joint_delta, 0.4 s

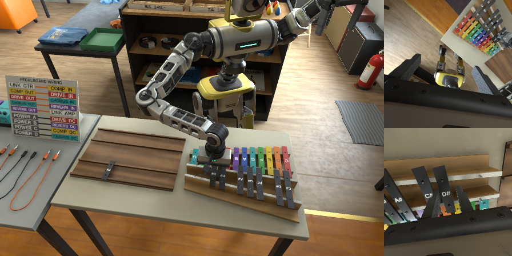R joints 58 53 -64 97 -109 91 67, 453 -285 71, 0 -1 -100, -47 -88 1, 35. L joints 146 21 -106 68 -42 115 -129, 384 121 537, 0 0 -100, 0 -100 0, 110. Torso joints 443. Base. Camera 944 -541 852, -67 24 -70, 34 94 0

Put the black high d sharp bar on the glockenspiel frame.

R505500503504504504501490 B500500500
